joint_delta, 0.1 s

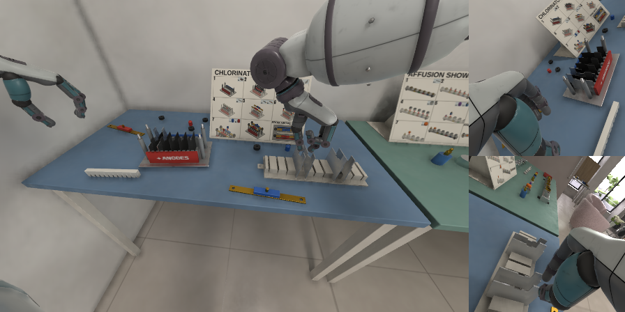R joints 157 14 -116 101 105 -108 162, 685 -33 134, 0 -7 -100, 6 -100 7, 0, tips 21 44 153, 24 72 155, 9 54 93. L joints 22 65 62 110 88 -104 -12, 470 661 206, 0 0 -100, -97 26 0, 50, tips 22 -23 153, 30 -93 154, 6 -93 154. Torso joints 279. Camera 257 31 417, 71 28 -65, 37 -93 0

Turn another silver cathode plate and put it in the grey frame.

R498500499500498501501500t500500500i500499500m500500499 L500500500500500500500501t500500500i500501500m500500500
